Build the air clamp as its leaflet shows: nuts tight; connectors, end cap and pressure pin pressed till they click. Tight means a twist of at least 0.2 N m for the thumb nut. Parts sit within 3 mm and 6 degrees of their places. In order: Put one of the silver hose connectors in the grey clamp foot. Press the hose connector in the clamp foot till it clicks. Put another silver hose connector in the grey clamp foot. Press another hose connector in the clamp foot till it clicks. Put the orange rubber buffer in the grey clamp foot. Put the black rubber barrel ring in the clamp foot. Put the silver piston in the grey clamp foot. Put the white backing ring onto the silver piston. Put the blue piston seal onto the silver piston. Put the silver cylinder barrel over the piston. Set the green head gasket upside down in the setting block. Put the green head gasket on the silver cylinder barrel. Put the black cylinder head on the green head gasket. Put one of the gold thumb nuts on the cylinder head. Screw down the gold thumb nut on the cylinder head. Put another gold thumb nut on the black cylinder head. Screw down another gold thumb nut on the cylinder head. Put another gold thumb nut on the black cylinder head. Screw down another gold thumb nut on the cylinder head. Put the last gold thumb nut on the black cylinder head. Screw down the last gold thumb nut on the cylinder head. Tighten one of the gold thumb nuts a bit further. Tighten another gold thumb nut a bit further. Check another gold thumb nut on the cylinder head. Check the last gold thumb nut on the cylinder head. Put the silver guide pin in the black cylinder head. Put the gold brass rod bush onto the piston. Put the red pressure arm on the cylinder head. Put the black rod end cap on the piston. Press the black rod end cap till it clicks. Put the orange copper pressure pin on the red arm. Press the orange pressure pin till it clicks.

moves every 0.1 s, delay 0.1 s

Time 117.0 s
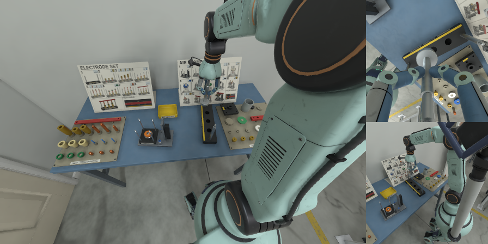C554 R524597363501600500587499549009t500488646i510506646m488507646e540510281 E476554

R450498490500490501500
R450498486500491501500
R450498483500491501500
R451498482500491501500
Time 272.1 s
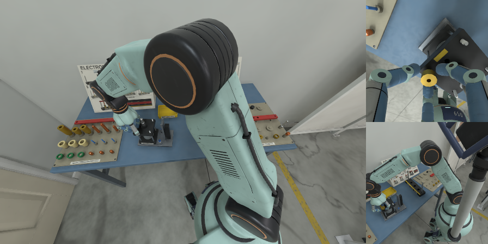C554 R439628328502600497598499518033t500477646i521514646m479514647e503525289 E476554

R500499500500499500500
R500500500500493500500
R501500500500486500500i499499500
R501500500500483500500
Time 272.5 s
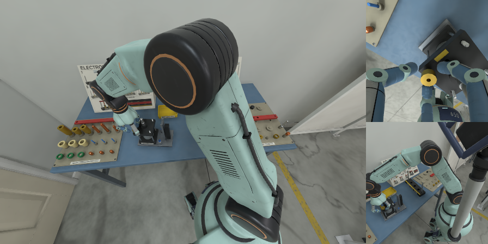C554 R439628328502600498596499528036t500475646i523513647m478513647e503525289 E476554

R501500500500483501500
R500500499500483501500
R501500499500483501500
R501500500500483500500
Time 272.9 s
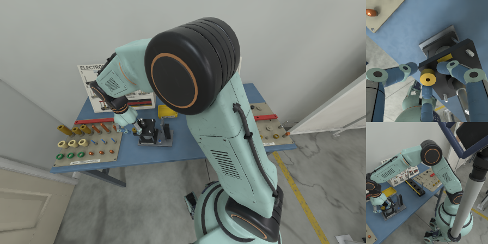C554 R439628328502600498587500549035t500475646i522513647m478513647e503524289 E476554

R501500500500483500500
R501501500500482501500
R501501500500482501500
R500500500500483501500
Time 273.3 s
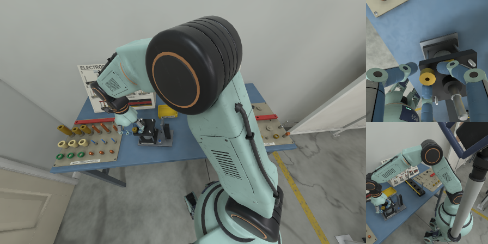C554 R440628328501600499568500573035t500475646i522513647m478513647e504524289 E476554

R499500500500483501500
R500500500501483500500
R500500500501484500500
R500500500500483501500
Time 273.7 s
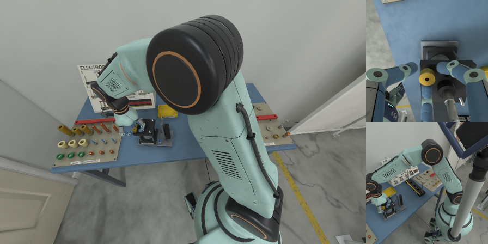C554 R440628328501600500547500588035t500475646i522513647m478513647e504523288 E476554

R500500500500483501500
R500500500500483500500
R500500500500484500500
R500500500500490501500
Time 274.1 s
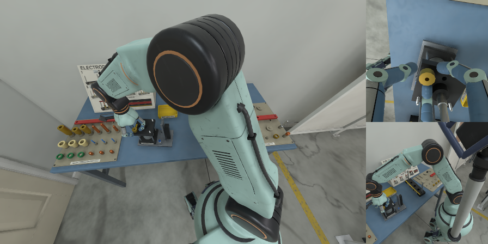C554 R440628328500600500526500597035t500475646i522513647m478513647e504523288 E476554

R500500500
R500500500500500500500
hold
Rt500504500i496497500m504497500
hold
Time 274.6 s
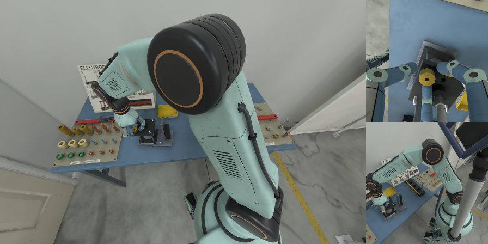C554 R440628328500600500520500598035t500475646i522513647m478513647e504523288 E476554

Rt500504501i495497500m504497500
Rt500504501i495497500m504498500
Rt500505500i495497500m504498500
Rt500506500i495497500m501500500
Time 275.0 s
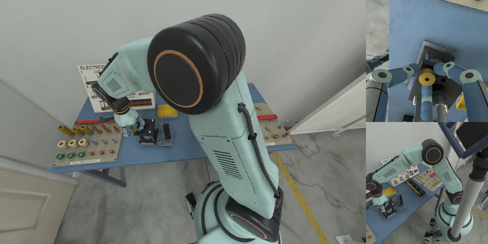C554 R440628328500600500520500598025t500480647i517510647m482510647e504523288 E476554

Rt500502499i498499499m502499499
Rt500507496i490495494m510494495
Rt500512494i484491491m517491491
hold
Ri485492492
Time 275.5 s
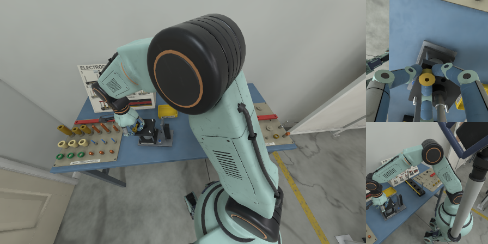C554 R440628328500600500521500598019t500483646i515508646m483509646e504523288 E476554

hold
R500500500500503500500i485493492
R500500500500515500500
R500500500500529500500
R500500501500542500500
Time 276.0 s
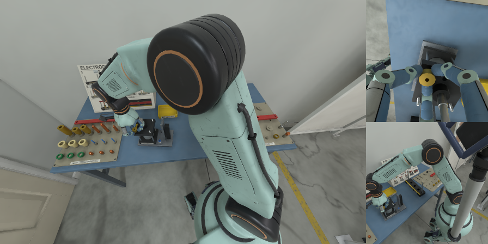C554 R439628328500600500536500593019t500483646i515508646m484510646e504523288 E476554

R501500501500549500500i483493491m516490491
R500499500500550500500t500512494i481492490m518489490
R500499500500547500500t500514493i479491489m519488489
R500500500500539500500t500515492i478491487m520488488
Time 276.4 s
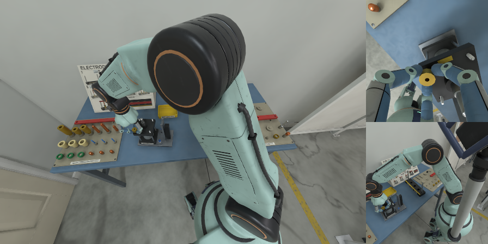C554 R440628328500600500588500547019t500483646i515508646m484510646e504523288 E476554

R499500500500528500500
R499500499499515500500
R500499499
hold
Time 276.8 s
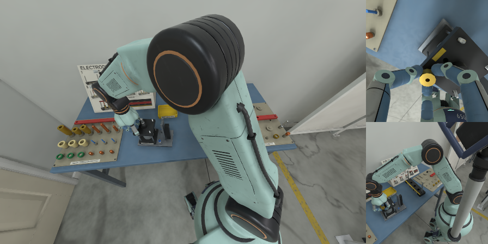C554 R439628328499600499599501514018t500484646i515508646m484510646e504523289 E476554

hold
Rt500507497i488496495m511493495
Rt500499500i499500500m501500500
Rt500498500i502501500m498501500
Rt500496500i503502500m496502500
Rt500493499i506504499m494503499
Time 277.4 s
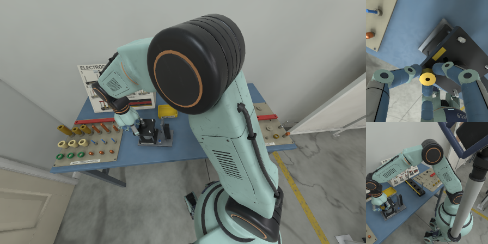C554 R439628328499600499599501514024t500481646i518509647m482511647e504523288 E476554

Rt500493500i506504499
Ri503503500m498501500
hold
R500500500501492500500
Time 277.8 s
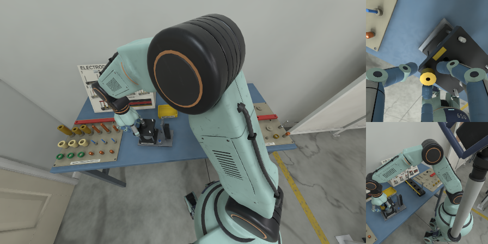C554 R439628328499600499599501514036t500475646i523513647m478513646e504523289 E476554

R500500500501478500500
R500500500500464500500
R500500500500454500500
R500500500500450500500
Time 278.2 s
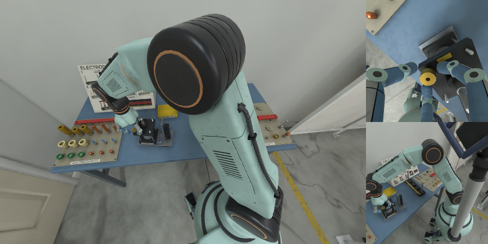C554 R439628328500600500585501552035t500474646i523513647m478513646e504523288 E476554

R500500500500450500500
R500500500500457500500
R501500500500467500500
R501500500500480500500
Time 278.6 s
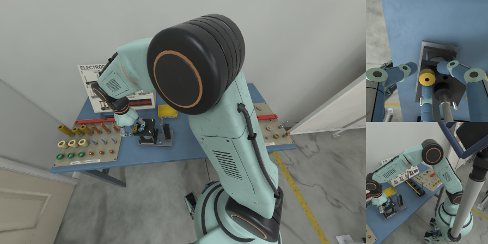C554 R439628328500600500533500594035t500474646i523513647m478513646e504523288 E476554

R500500500500491500500
hold
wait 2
Rt500504501i495497500m504497500
hold
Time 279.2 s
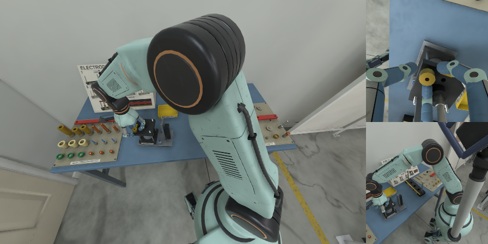C554 R440628328500600500520500598035t500475646i522513647m478513646e504523288 E476554

Rt500504500i495497500
Rt500506500i495497500m504498500
Ri495497500m504498500
Rt500505500i495497500m501500500
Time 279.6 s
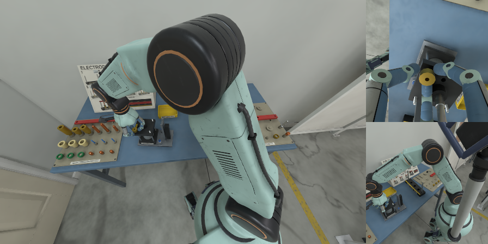C554 R440628328500600500521500598024t500480647i517510647m482510647e504523288 E476554

Rt500503498i495497497m504498498
Rt500509495i488493493m512493494
Rt500512494i485491491m516491492
Rt500511495m515491492
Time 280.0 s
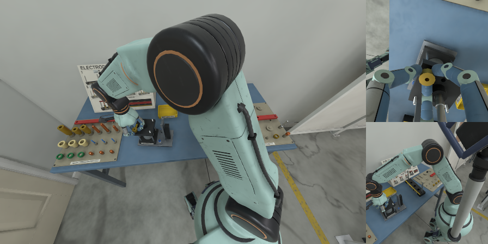C554 R440628328500600500521500598019t500483646i515508647m484510646e504523288 E476554

Ri485492492
hold
R500499500500508500500t500511495
R500499500500522500500
R500499499500536500500t500512495i484492491m515490492
R500499499500547500500t500512494m515490491
